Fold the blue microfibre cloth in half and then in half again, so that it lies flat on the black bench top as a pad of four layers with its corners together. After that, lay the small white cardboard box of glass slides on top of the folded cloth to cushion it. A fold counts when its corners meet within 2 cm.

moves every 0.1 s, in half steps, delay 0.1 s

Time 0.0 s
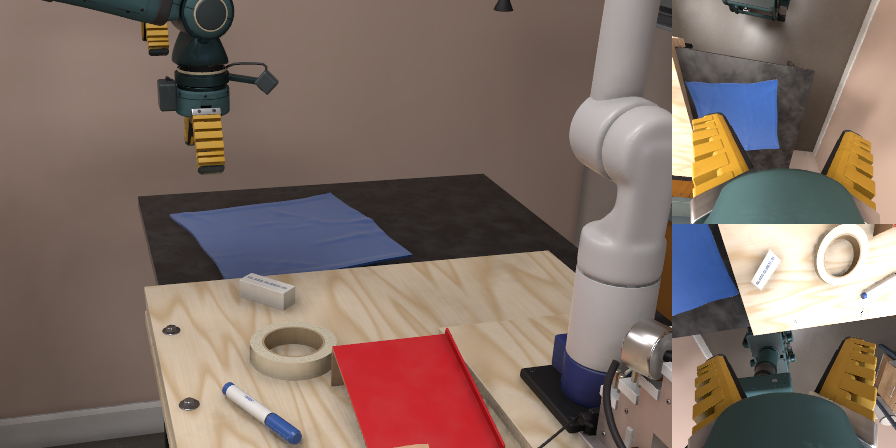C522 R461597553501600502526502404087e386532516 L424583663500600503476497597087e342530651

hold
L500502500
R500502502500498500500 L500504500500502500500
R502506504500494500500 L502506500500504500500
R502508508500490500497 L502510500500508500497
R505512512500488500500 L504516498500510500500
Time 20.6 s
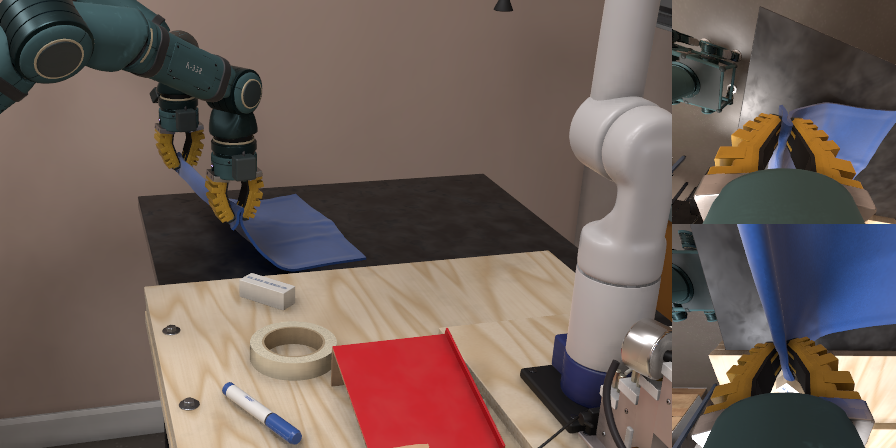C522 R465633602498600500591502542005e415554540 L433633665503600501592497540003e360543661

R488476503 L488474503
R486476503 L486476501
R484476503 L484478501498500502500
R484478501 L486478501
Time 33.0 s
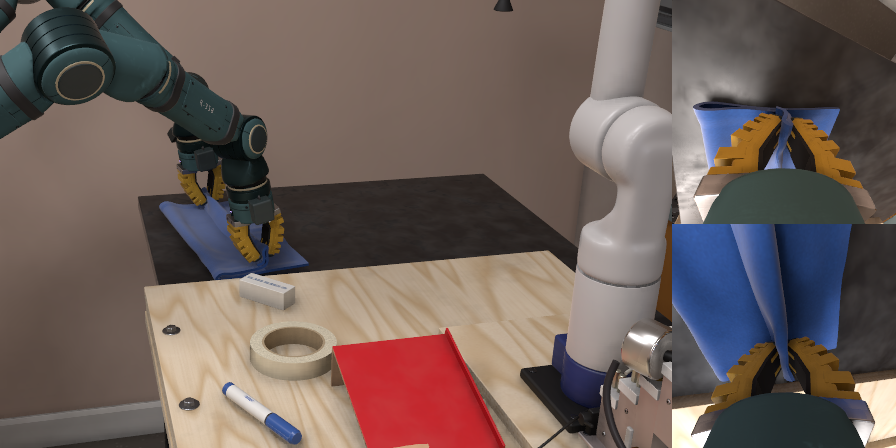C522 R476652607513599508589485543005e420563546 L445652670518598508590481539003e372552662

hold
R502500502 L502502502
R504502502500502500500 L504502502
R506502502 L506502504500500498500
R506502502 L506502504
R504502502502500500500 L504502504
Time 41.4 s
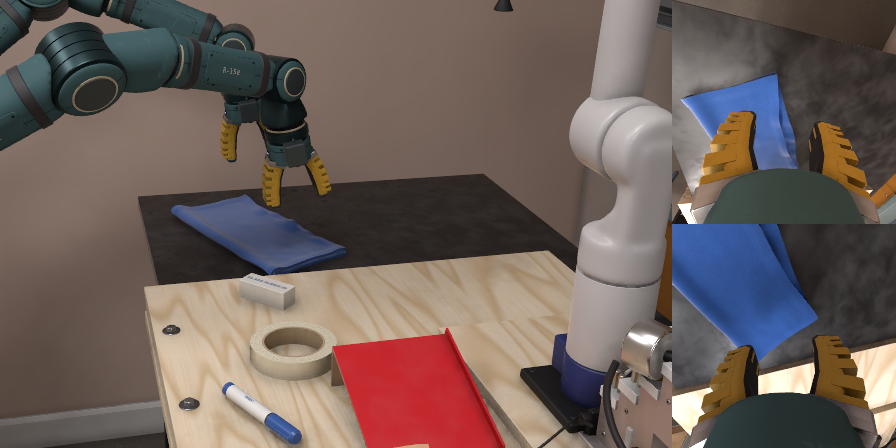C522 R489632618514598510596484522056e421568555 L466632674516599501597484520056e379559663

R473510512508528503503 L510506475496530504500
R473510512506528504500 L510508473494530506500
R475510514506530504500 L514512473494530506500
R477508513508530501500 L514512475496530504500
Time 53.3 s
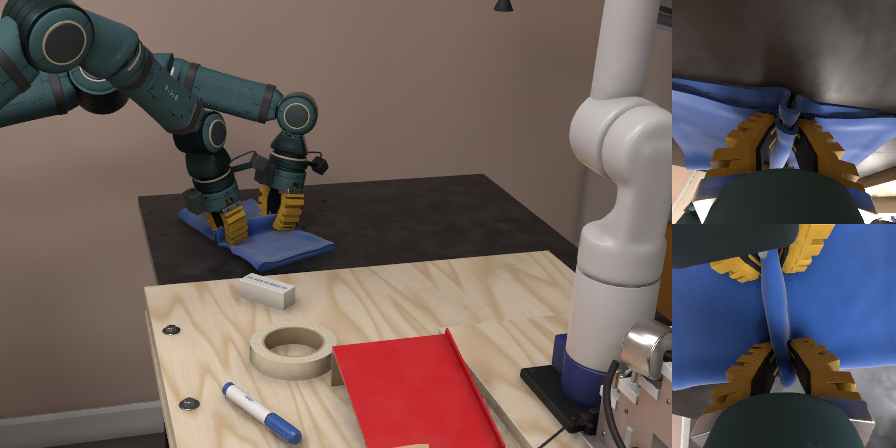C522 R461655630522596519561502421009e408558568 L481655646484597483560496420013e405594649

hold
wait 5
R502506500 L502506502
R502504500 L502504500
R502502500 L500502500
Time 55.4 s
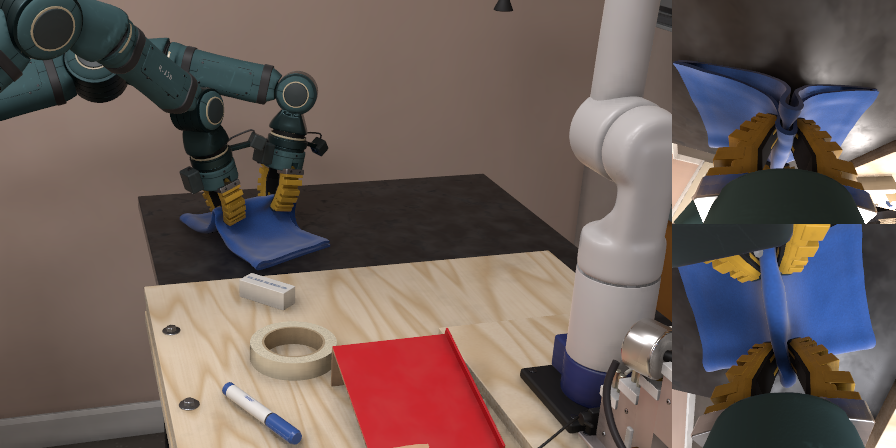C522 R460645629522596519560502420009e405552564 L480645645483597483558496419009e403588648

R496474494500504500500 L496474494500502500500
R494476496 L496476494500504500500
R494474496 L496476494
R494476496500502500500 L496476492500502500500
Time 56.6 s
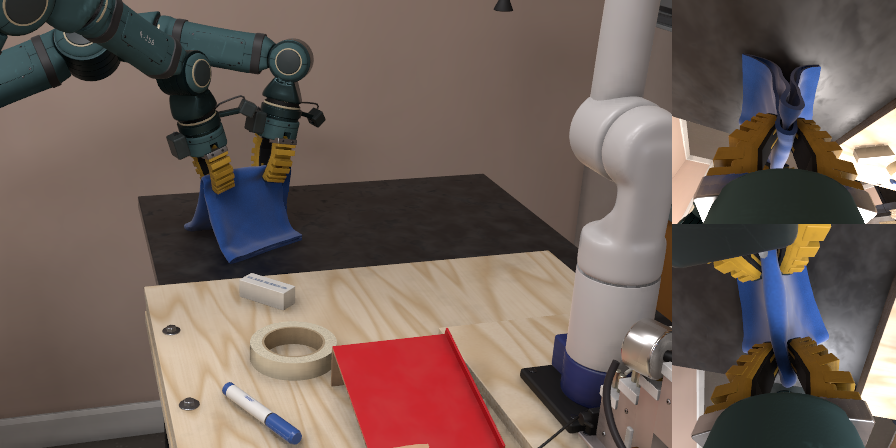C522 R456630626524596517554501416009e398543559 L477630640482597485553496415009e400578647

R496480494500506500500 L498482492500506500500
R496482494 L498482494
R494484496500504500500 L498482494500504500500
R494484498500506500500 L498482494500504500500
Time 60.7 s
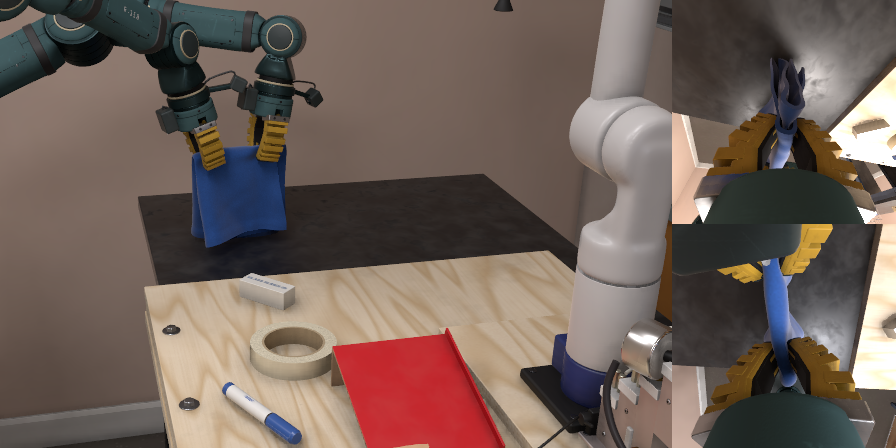C522 R453622627529596508547493412009e392541564 L475622639485597479544487411009e397574651

R497514518485500491500 L499514516485498491500
R497512516485500491500 L497512516485498491500
R499510514486498493500 L497510516486500493500
R497510514488498493500 L497510516488500495500
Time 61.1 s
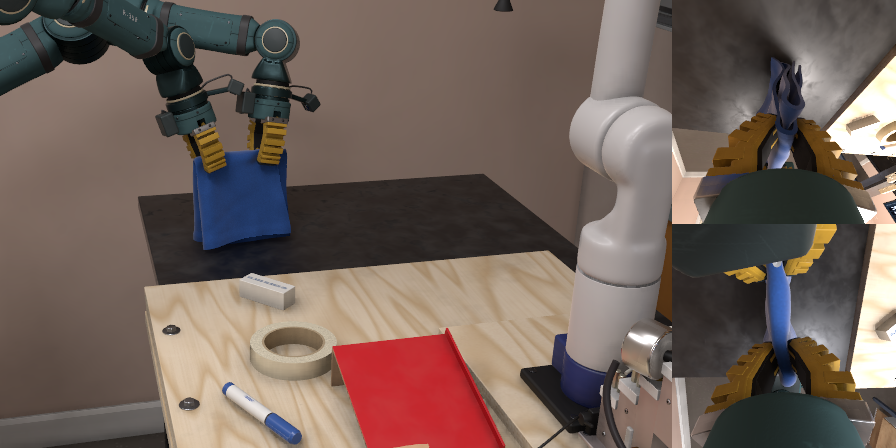C522 R453625630534594497546481414009e390544571 L475625642492594468544475414009e393574658

R495510518490500493500 L495510518490498495500
R493508518490500493500 L493508520490498493500
R491508521490498495500 L493506522490500493500
R491508521490498495500 L491506523490500495500
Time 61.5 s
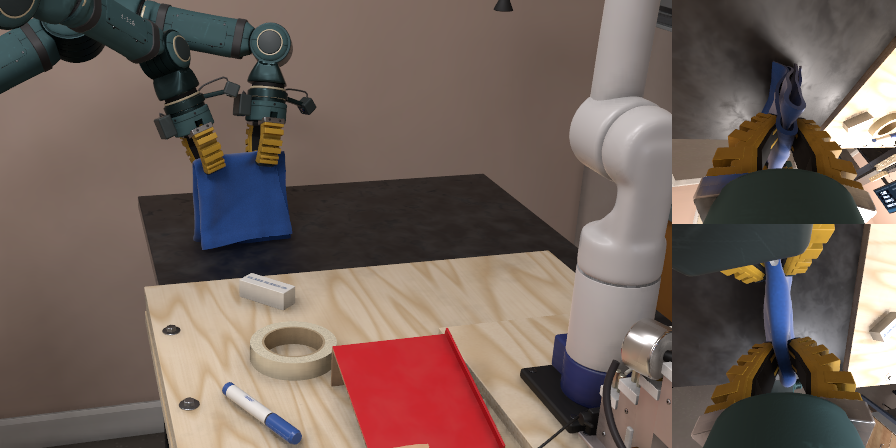C522 R452626634539591490546471416008e388547578 L474627646496592461543466416009e390575663

R491508521492500495500 L491506521490500495500
R491506519492500497500 L491506521492498497500
R491506521494500496500 L491506521494498496500
R493506520496498496500 L491504521
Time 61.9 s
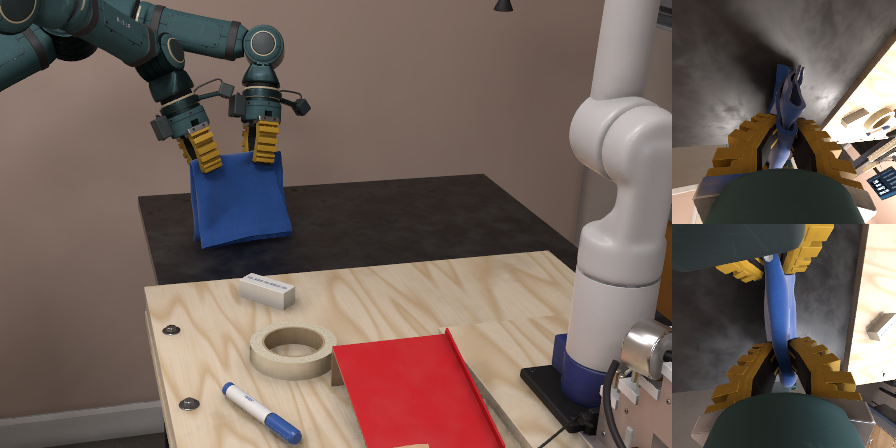C522 R450628638542590484545465418008e387551584 L472628651499589455542459419009e387576668

R491504521496498498500 L489504521496500498500
R489502521496500498500 L489504521496500498500
R487504521496500498500 L489506521496500498500
R487504521496498498500 L489504521496500498500
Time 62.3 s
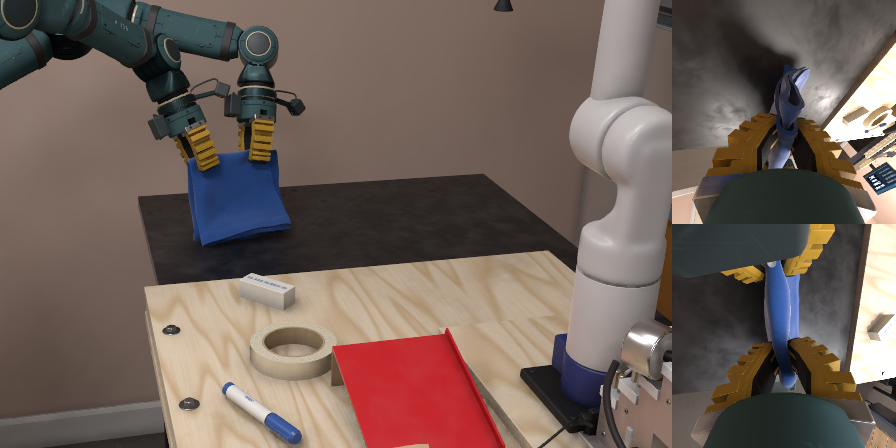C522 R448629643543588482545461420008e385553588 L470629655501588452542456420009e384576672

R489504521 L487504521
R491506521498500498500 L489504521498500498500
R491506521498500498500 L489504523498500498500
R491506521498500498500 L489504523498500498500
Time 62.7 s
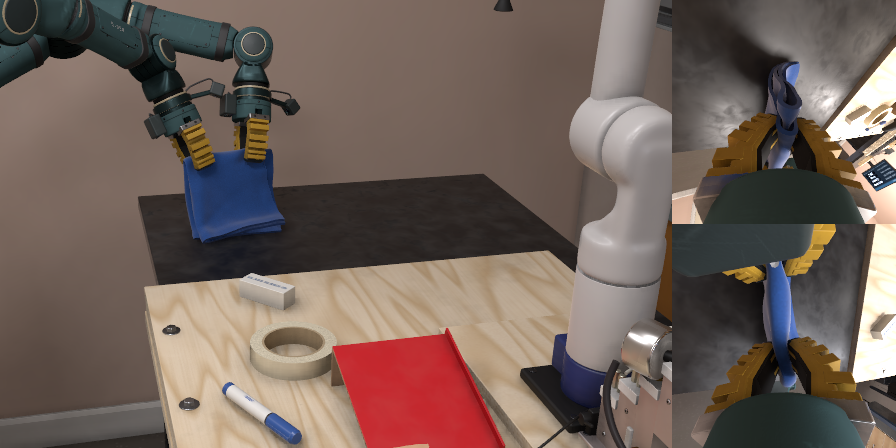C522 R446630647544587480545459421008e384556591 L468630660502587450542454421009e382576675

R489506521498500498500 L489506521498500498500
R489508519 L489508521
R489510521498500498500 L489510521498500498500
R489512519 L491510519
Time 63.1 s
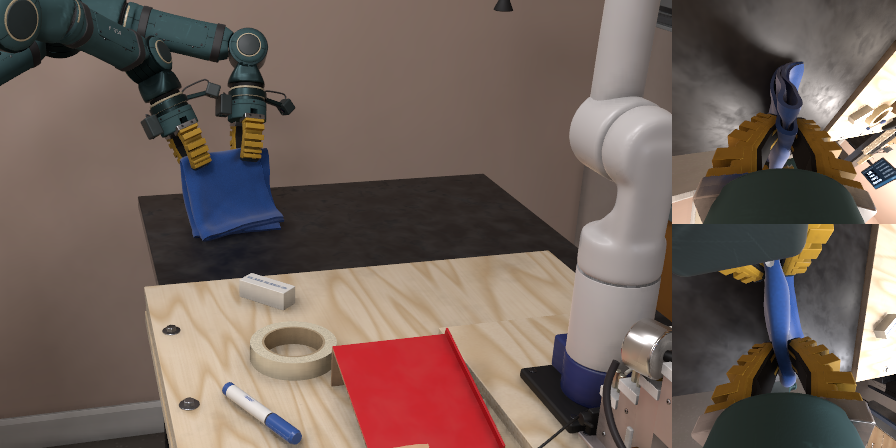C522 R444631652545587479545458421008e383560595 L466631664503586449541453422009e380577677

R489514517498500500500 L491512519498500500500
R489512517 L489514519498500500500
R489514517 L489516519
R489514517498500498500 L489514519
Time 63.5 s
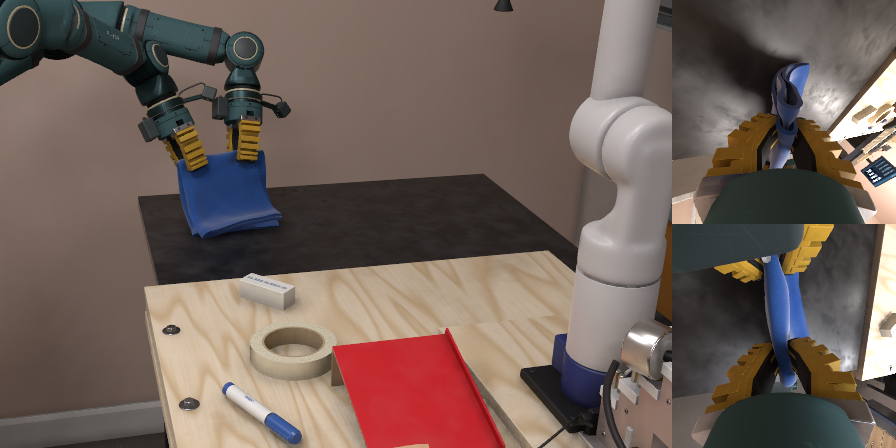C522 R442634655545586478545457422008e382563598 L463634669503585448541451423009e378578680

R489516517 L491516517
R491518519 L491518517
R491518519 L493518518
R489520517 L493518518
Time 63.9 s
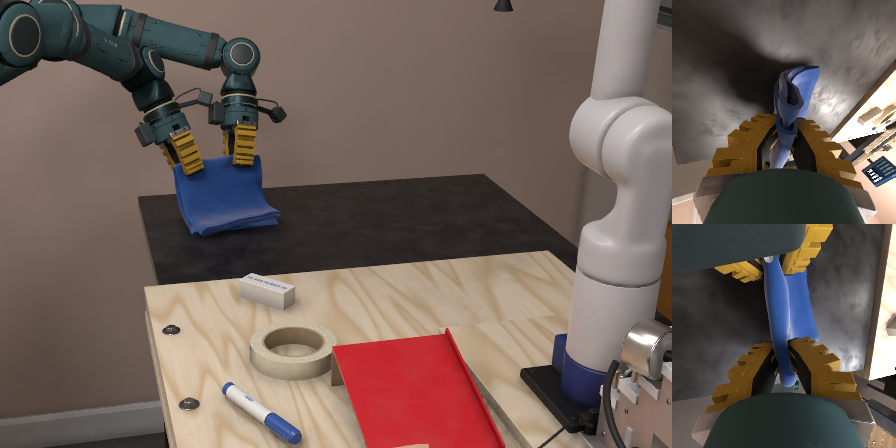C522 R440637659546586477544456422008e381568601 L461638672503585448541451423009e377580681

R489520517 L491520517
R491520515 L491520515
R491518515 L493518514
R491518515 L495518514
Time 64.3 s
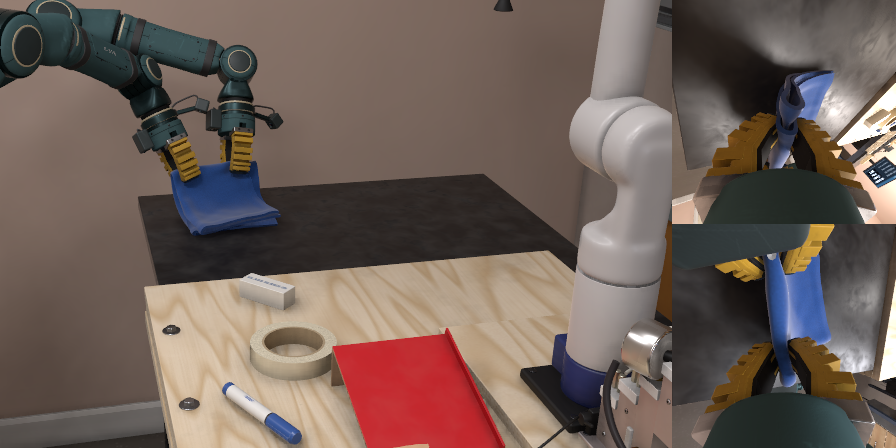C522 R438642663546586477544456422008e380571604 L460642676503585448541451423009e376581683

R491518515 L493518514
R493516514 L493516514
R493516512 L493516514
R491516513 L493516512
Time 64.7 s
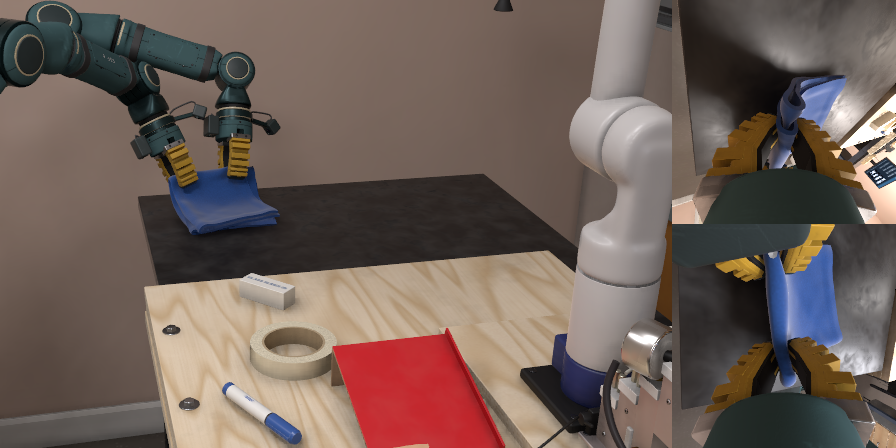C522 R436645666546586477544456422008e380576606 L458646679503585448541451423009e375583685

R491516513 L493514512
R493514512 L495514512
R495512510 L495512512
R495512508 L497510508
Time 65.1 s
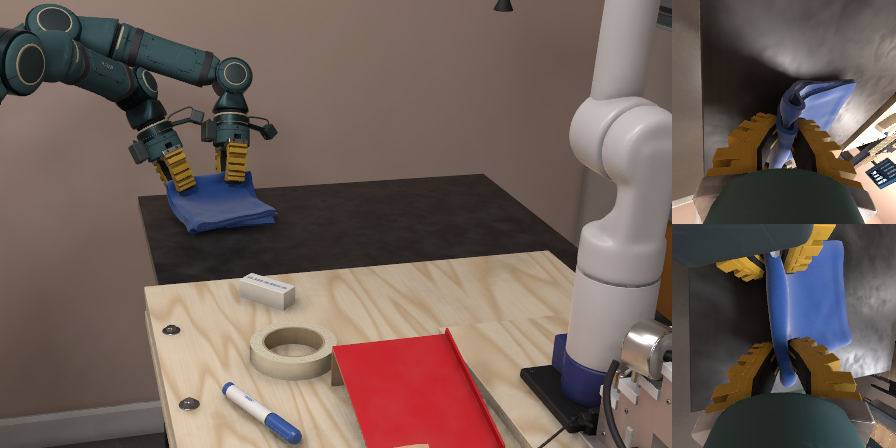C522 R434649669546586477544456422008e379579608 L457649681503585448541451423009e374585686

R496508506 L496508506
R496504504 L498506504
hold
hold
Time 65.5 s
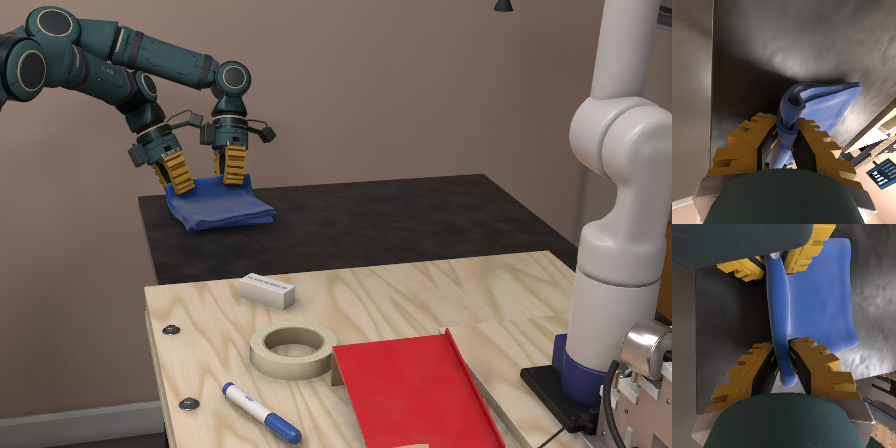C522 R434650670546586477544456422009e379581609 L456651682503585448541451423009e374585686

hold
hold
R500500500500500500509 L500498500500500500509
hold
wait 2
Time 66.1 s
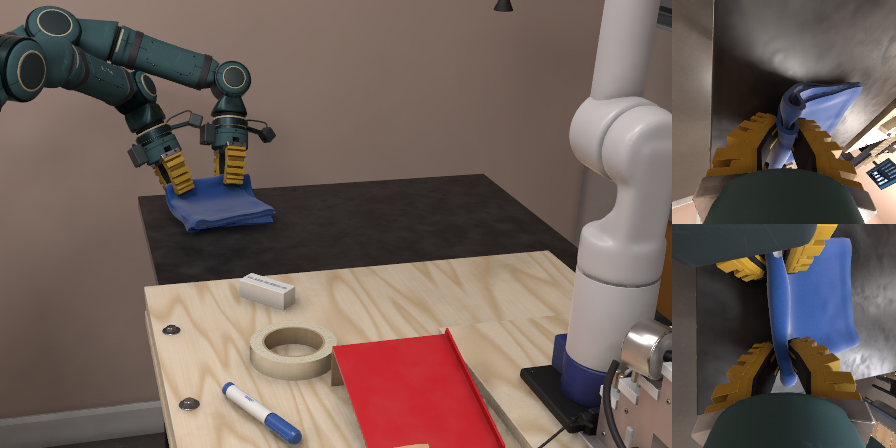C522 R434650670546586478544456422008e379581609 L456650682503585448541451423018e374585686

R500498500
hold
R500498500500500500510 L500498500500500500509
R500498500 L500496502
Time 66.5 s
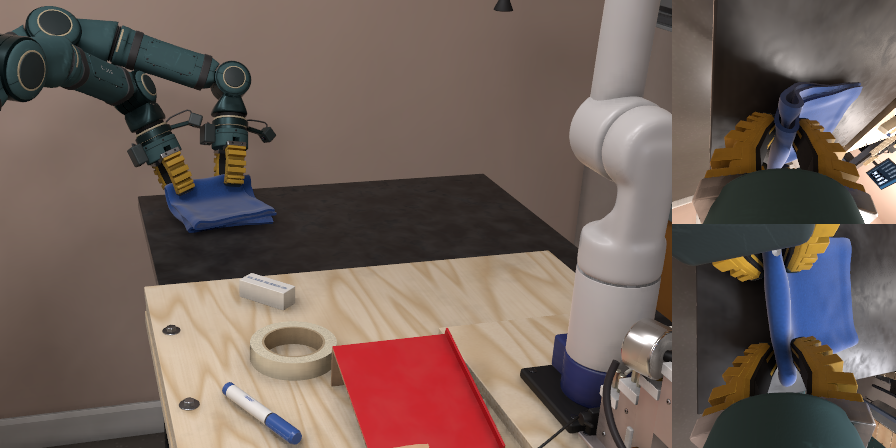C522 R434650670546586477544456422029e379581609 L456650682503585448541451423028e374585686

R500494500 L498494502
R498492500 L498494502
R496490502 L498490504
R496488504 L498486506
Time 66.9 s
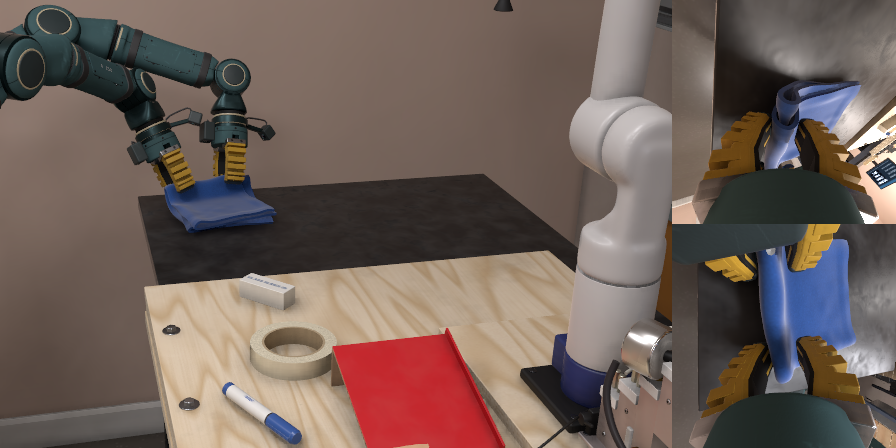C522 R433648670546586478544456422029e379580609 L456649683503585448541451423029e374585686

R494486504500500500505 L498484506500500500503
R492484504 L497484508
R492482504500500500504 L497482508500500500504
R490478505 L499480510
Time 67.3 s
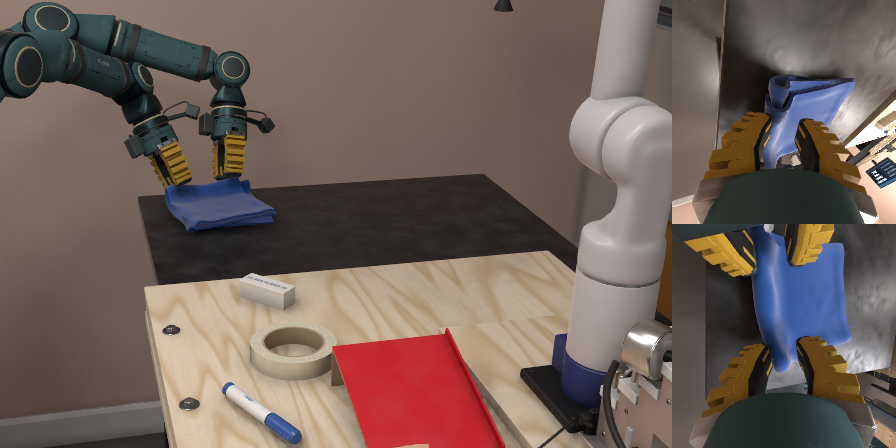C522 R432645671546586478544456422029e378579609 L455645685503585448541451423034e373583686

R490478505500500500505 L500478508
R492478504 L500478508
R496484502 L500484506e496508506
R498492502 Le493520514
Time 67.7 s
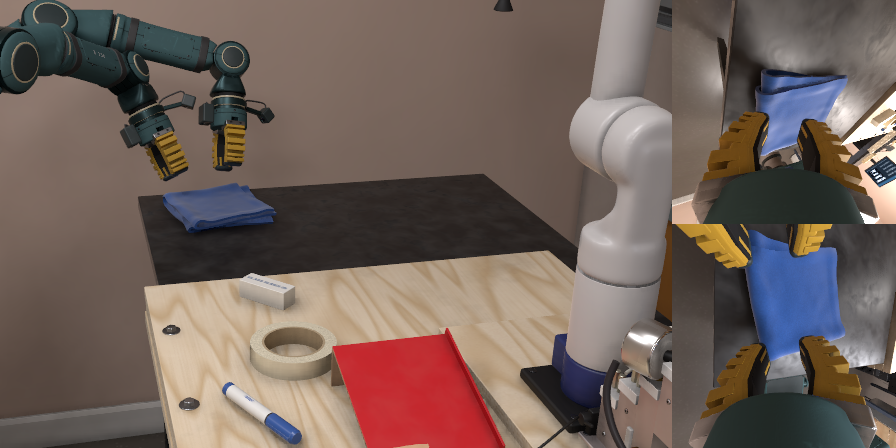C522 R430640672546586478544456422035e377577609 L455641686503585448541451423034e373583686

L500500502498500500503e491530519
Le491532519
L500502500500500500500e491532517
Le491534515
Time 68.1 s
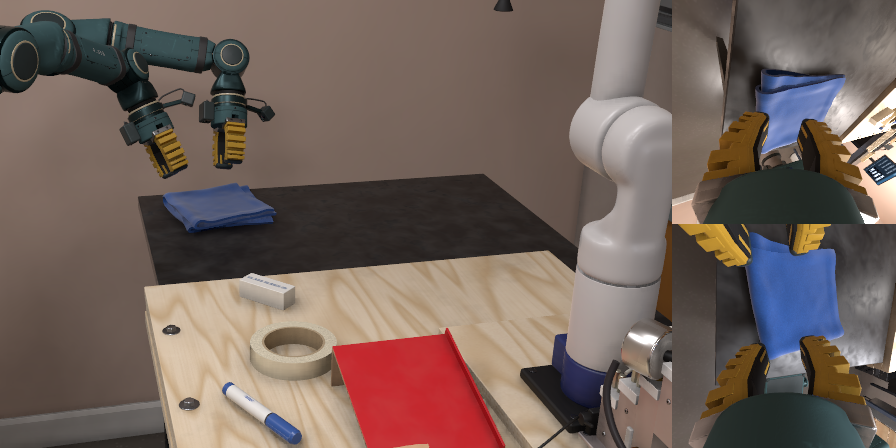C522 R430640672546586478544456422036e377577609 L455641687504585448541451423034e371589690

L500500498500500500503e493536514
L500500500500500500496e495538512
L500500500e497538510
R500500500500500500503 L500500500500500500497e499540508
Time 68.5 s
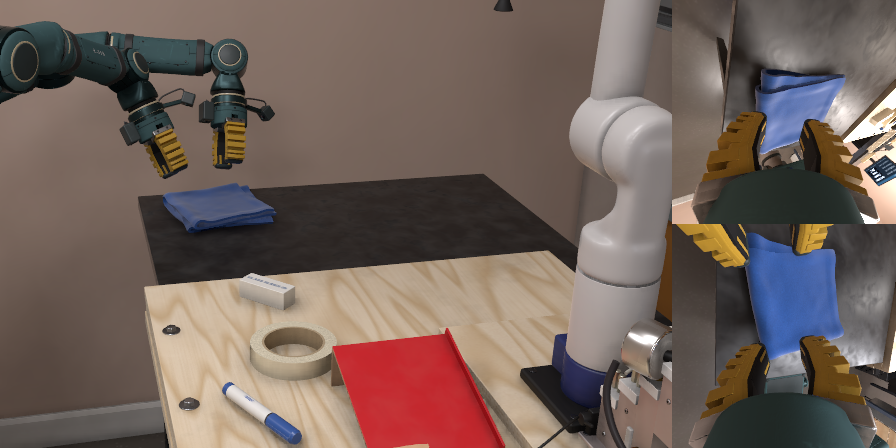C522 R430641672546586478544456422036e377578609 L455641686503585448541451423036e370597693

R498492500 L502494502e500524504
R496486498 L502486502e504506500
R496478498500496502500 L504478502502500500500
R498476496500492504500 L506478500504500500500
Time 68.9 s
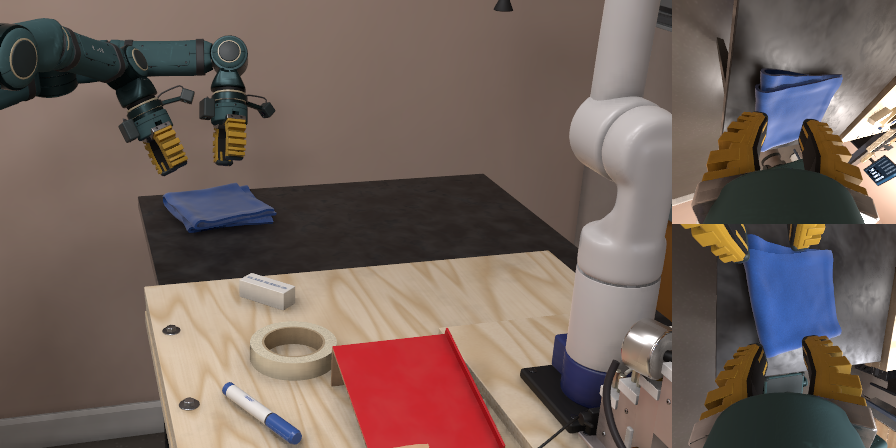C522 R429638672546586478545456422040e376575608 L456638687504585448541451423037e370599693

R501472492500490504500 L510476501506502500505
R503468486498488504500 L512472501508502501504
R505468482498488506500 L514472499508500501500
R505472480498488506505 L516474497508500500500
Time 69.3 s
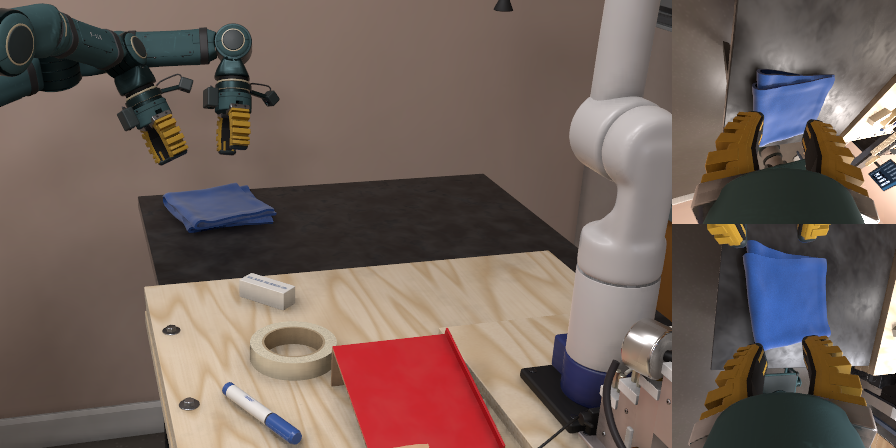C522 R430631669545588481553457427040e377568604 L458632687503588452541455420043e373596690

R505480478498490504500 L516480499508500500500
R505488480498490504500 L514486497506500502500
R505494486500492504500 L508492498504500502503
R504496494500496502496
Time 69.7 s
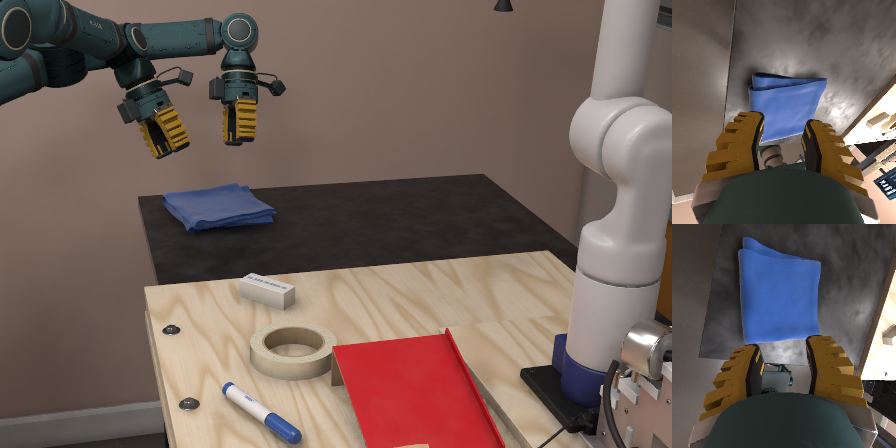C522 R431628665543589484560459431047e378562599 L461629687502590457541459418043e376593687

hold
L500500500500500498495
R500500500500500500506
hold
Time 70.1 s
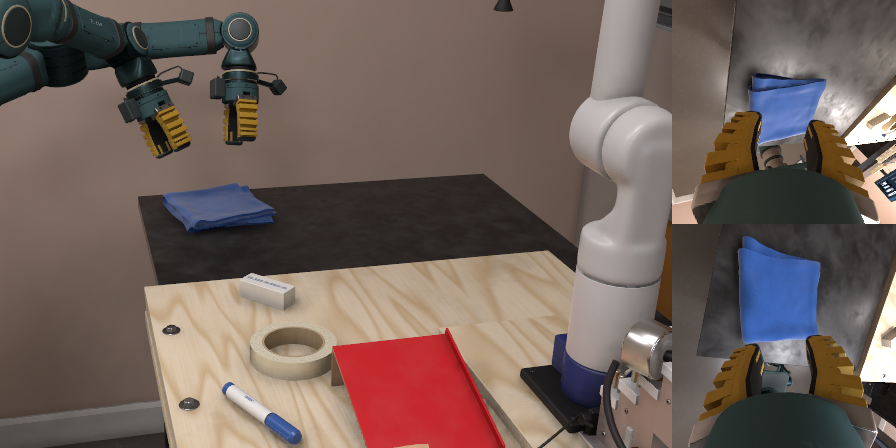C522 R431628665543589484560459432044e378562599 L461629686503590457540459418047e376593687

L500500502500500500505
hold
L500502500
hold
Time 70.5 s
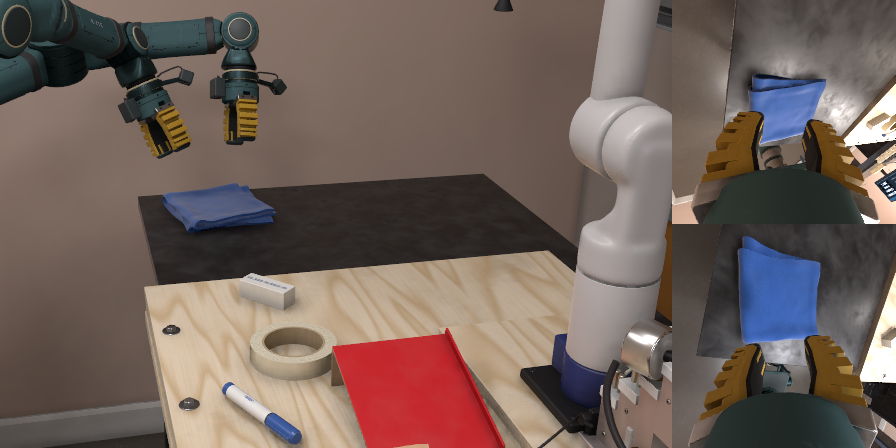C522 R431628665543589484560459432044e378562599 L461629687503590457540459418044e376593687

hold
hold
R502500498498492502514 L502500498504500502515
R504500494498484506500 L502502496506502502500
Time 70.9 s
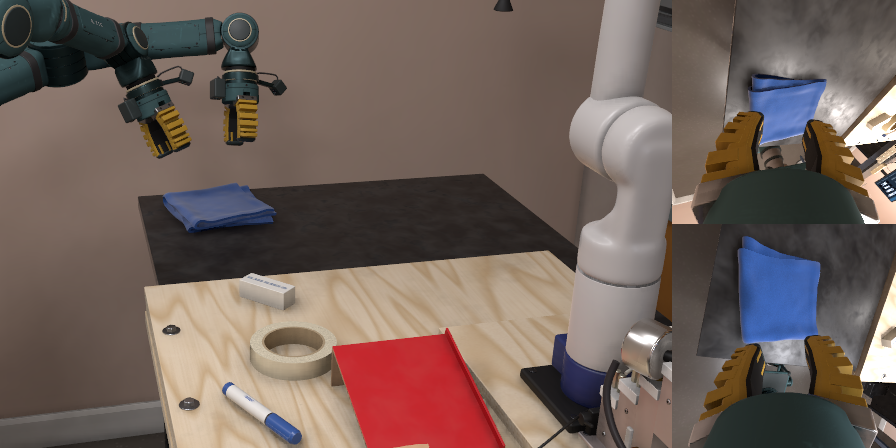C522 R431628665543589485562459433044e379562599 L461629687503591458541460418059e376593687

R507500488499482508500 L504504494508502500486
R511500483499480508500 L505506492508502500488
R513502479499480508487 L509506487508500501500
R516502475499480508488 L513506483508500501491
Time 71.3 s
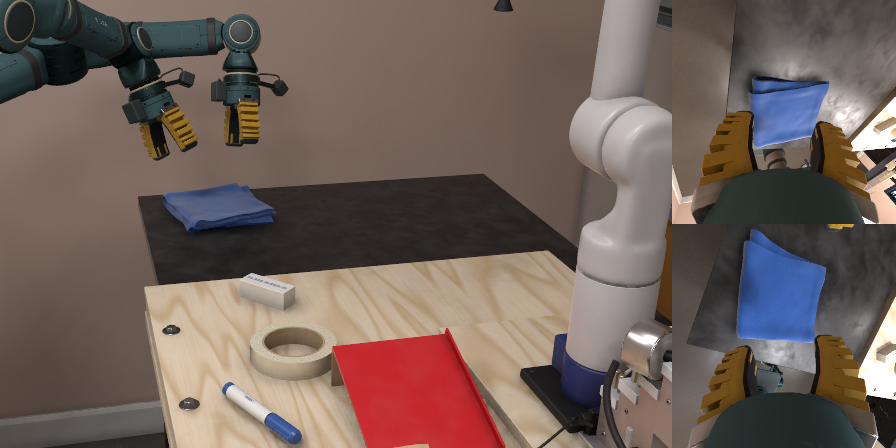C522 R433628662540591490573462444060e382558594 L462630685502593463540465415048e377592686

R520502471499482508500 L515508481508500500500
R522502471499482508500 L515508481508502500500
R524502466497480508500 L515508479508502500500
R526504462497480508500 L517508477508500501500
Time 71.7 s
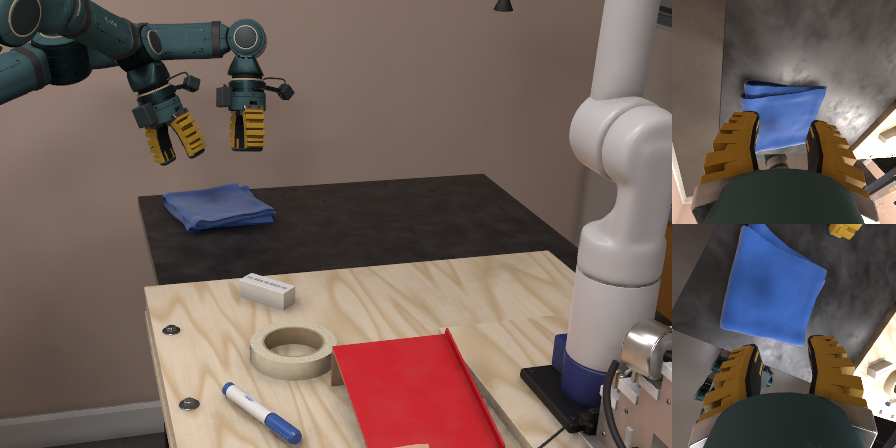C522 R438629655535593494583466455049e387554588 L465632681502595468539470413051e380591684

R528504460499480510500 L517512477508500501500
R528504460499480510503 L519512477508500500504
R530502460499480508500 L519512479508500500500
R530502460499480508500 L519510479508502500505e519508483
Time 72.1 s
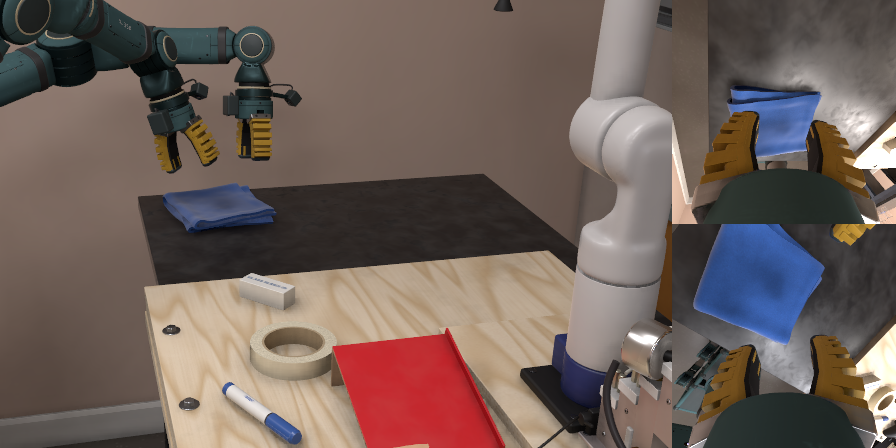C522 R444630647530595497591471469054e393551579 L469634676501597474539476411056e383591681

R530504460499482508500 L519510477508502501500e519510483
R530506460499482508500 L519512477508500501500
R528506464499480508500 L517510479508500500500
R528508464497480508503 L515512481508502500500
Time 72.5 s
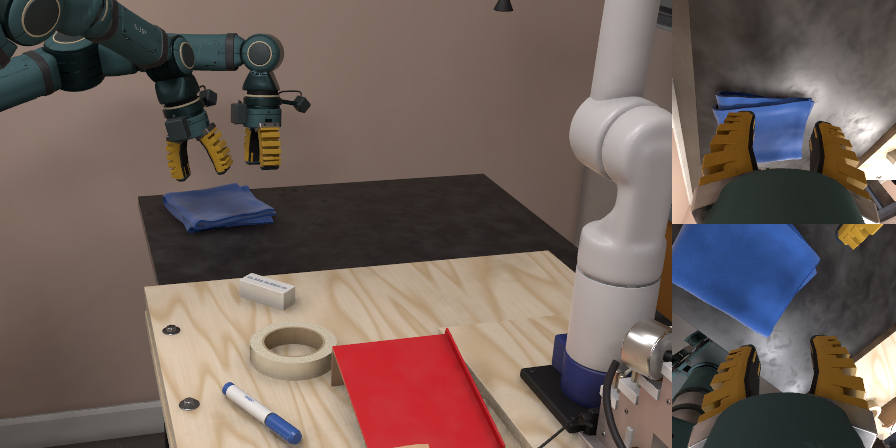C522 R450631639524597500596476483054e399550572 L473637671501598480539481410057e387593677

R528506466497480508500 L515510483508502500500
R528508470499482508504 L515512485508500500504
R528508474499482508500 L513512487506500500500
R529508476498482506500 L513510487504500500506
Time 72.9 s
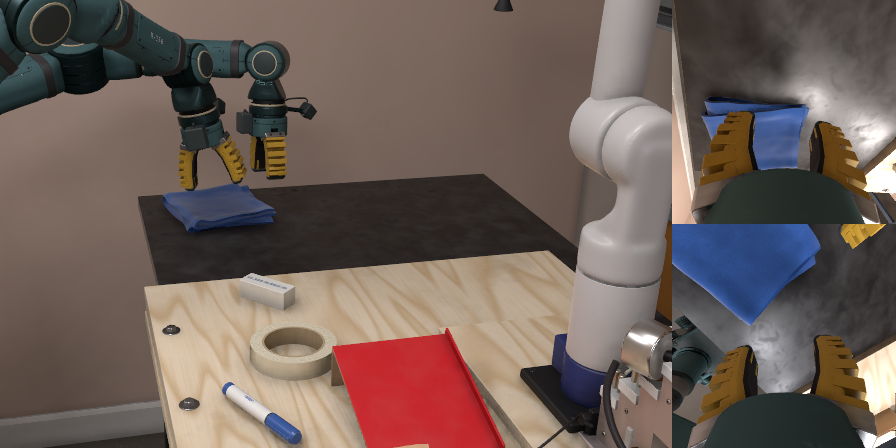C522 R456632632518598502598482497059e404552566 L476639667501599485538486409059e390593674

R531510476498484506500 L513512487504500502500
R533512476498484506500 L513514487504500502500
R534516474499484508500 L513516487504502500500
R536518474499484508505 L515516487504502500500
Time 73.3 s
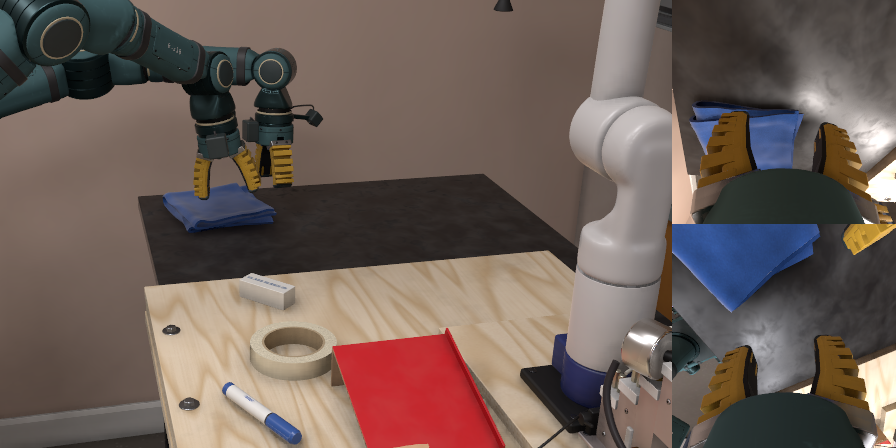C522 R463635627513599502599487509059e410555562 L479642665500599488538489408065e393594671

R537516476498484506500 L515516487504500500500
R537518476498484506504 L513516489504500500504
R535518478498484506500 L511514489506500500500
R535518480498484506505 L509514489506500500505
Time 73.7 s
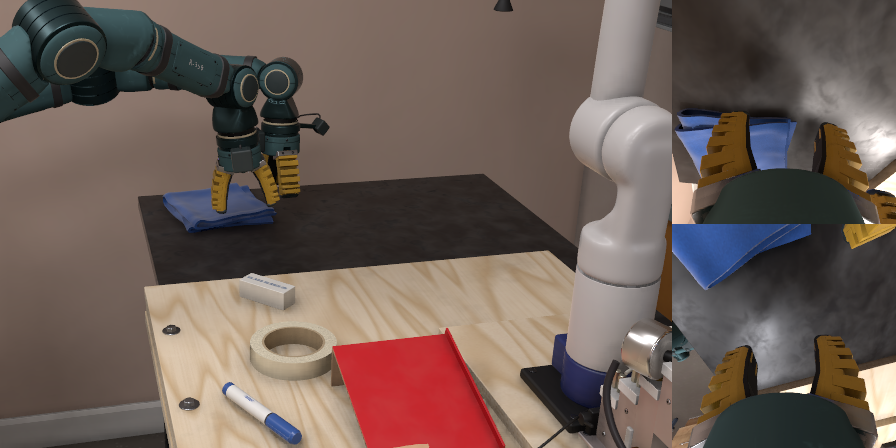C522 R470639622508600502597492521065e415561559 L482645662500600492537492408065e396596667

R533516480498484506500 L509514489
R529516482498484506500 L509514491504500500507
R523512487498484506500 L510512493
R519512489499484508500 L508508496504500500500
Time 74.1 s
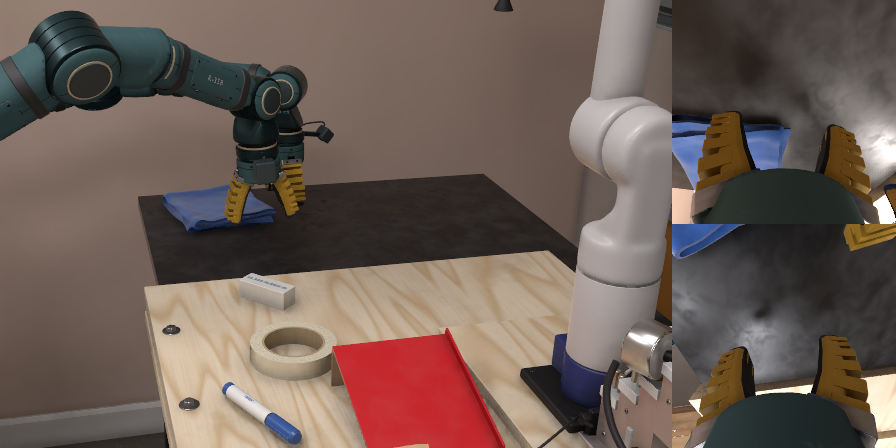C522 R477642618502600502594497533065e420567558 L484648660500600494537495407073e398598664

R514508493498484506504 L504506498504500502500
R510506495498486506500 L502504498504502502500
R506500498500490504496
L500500500502500500503
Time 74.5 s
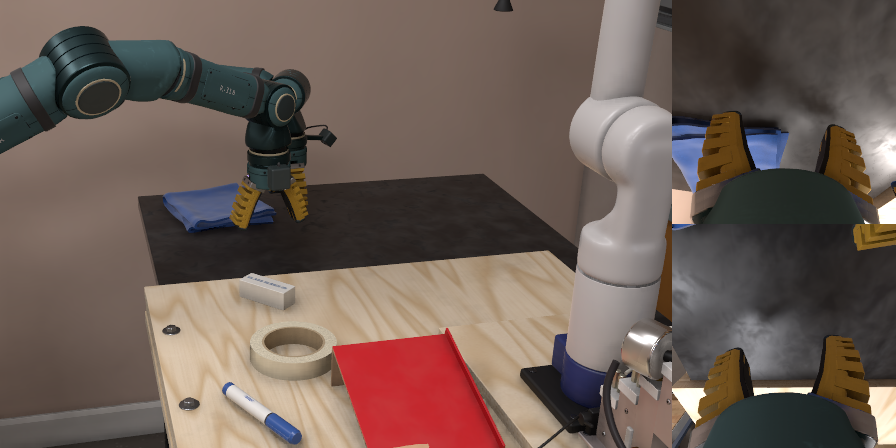C522 R479643617498600501590502543070e422571558 L485649660499600497537497407073e399598663

R498500500500500500500
hold
hold
L500500500500500500497
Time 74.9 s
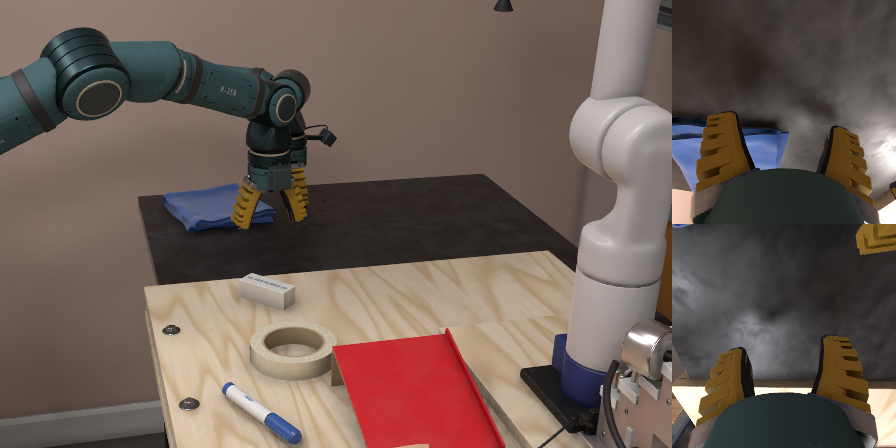C522 R479643617498600501590502543067e422571557 L484649660499600497537498407077e399598663

hold
hold
L500500500500502500495
L500500500500502500495
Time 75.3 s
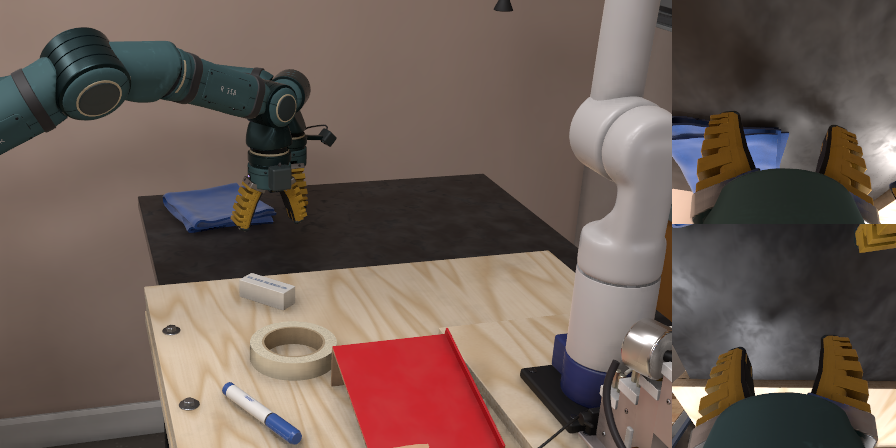C522 R479643617498600501590502543067e422571557 L484649660499600497536498407072e399598663

L498500500500504500500
L496500500500508500496
L494500500500512498500
L494500500500514498497
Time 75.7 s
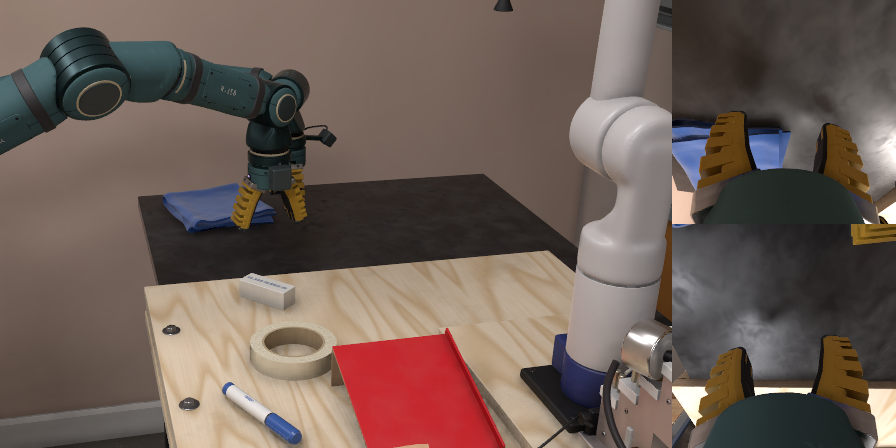C522 R479643617498600501590502543067e422571557 L484649660500600498531498405068e398597664

L494500502500516500500
L494500500498516500497
L494502500498516500500
L492504500500518500496
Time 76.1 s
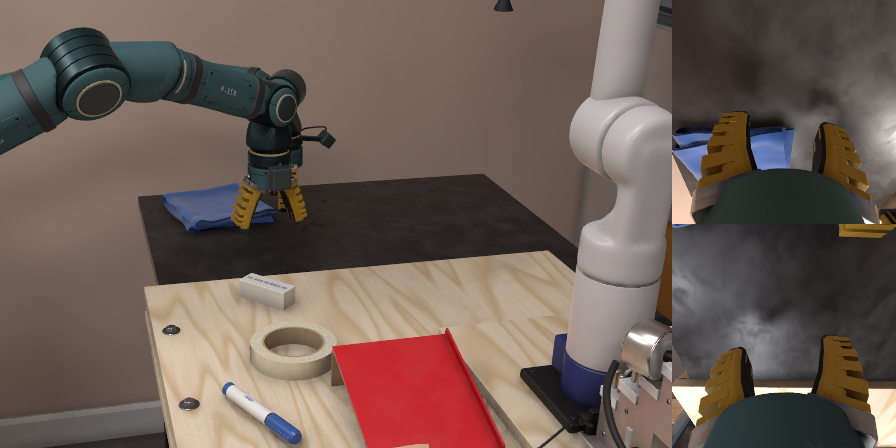C522 R479643617498600501590502543067e422571557 L482649660500600497520497402064e397597666

L494504500500518500500
L496504500500516500497e497508508
L496506500500516500500
L494508500500516500497
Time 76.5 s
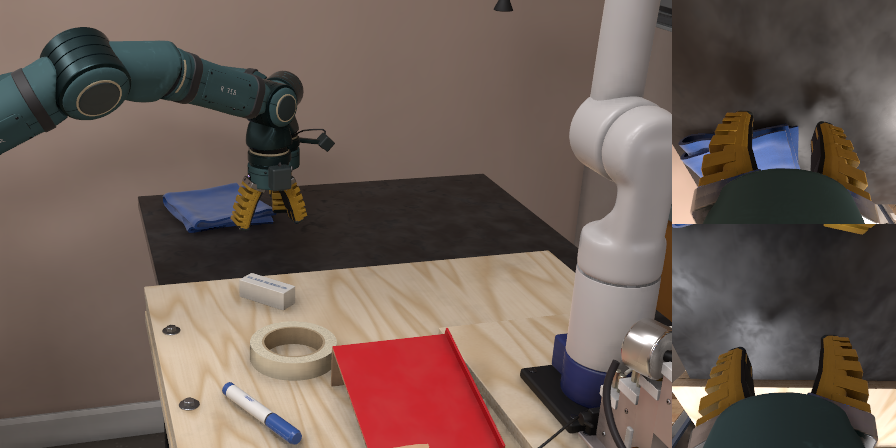C522 R479643617498600501590502543067e422570557 L481650660499600497507497400060e396598668

L496508500500518500500
L498506498500518500500
L498508498500518500500
L496508500500516500500
